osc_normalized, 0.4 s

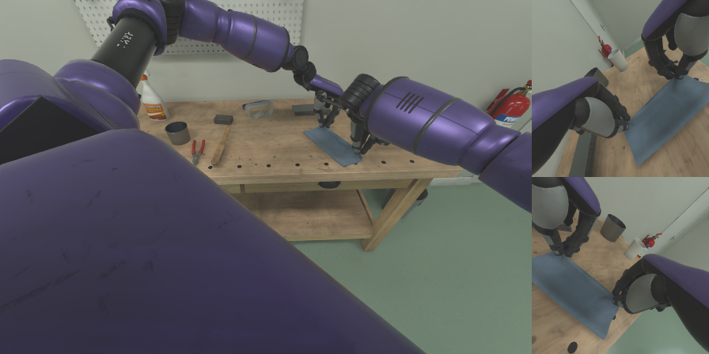R 872 242 48, 9 -2 -100, 98 -17 9, 0, tips 28 78 216, 41 100 217, 11 95 219, -18 75 98, -39 73 89. L 950 456 49, 6 -5 -100, -86 50 -8, 0, tips 26 -71 218, 42 -90 220, 12 -92 220, -18 -75 98, -39 -73 89. Camera 117 56 589, 50 48 -72, 68 -73 -1

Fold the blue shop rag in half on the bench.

[0.013, -0.005, -0.085, 0.018, 0.085, 0.001, 1.00, 0.000, 0.000, 0.000, 0.000, 0.000, 0.000, 0.000, 0.000, 0.000, 0.000, 0.000, 0.000, 0.000, 0.000, 0.000, 0.017, 0.002, -0.085, 0.052, 0.070, -0.006, 1.00, 0.000, 0.000, 0.000, 0.000, 0.000, 0.000, 0.000, 0.000, 0.000, 0.000, 0.000, 0.000, 0.000, 0.000, 0.000]
